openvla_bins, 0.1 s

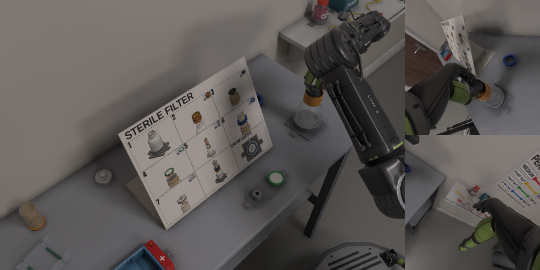R 655 -371 1200, 0 65 76, -60 -61 52, 96, tips 15 -12 123, 21 106 124, 4 106 125, -13 107 122, -28 104 102. L 334 -141 1197, -5 66 75, 94 -23 27, 17, tips 16 -31 125, 24 -64 125, 6 -63 126, -10 -40 66, -22 -39 60. Base. Camera 1792, 0 -65 -76

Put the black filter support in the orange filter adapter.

128 128 128 128 128 128 255 128 128 128 128 128 128 128 128 128 128 128 128 128 128 128 128 128 128 128 128 128 45 128 128 128 128 128 128 128 128 128 128 128 128 128 128 128 128 128 128
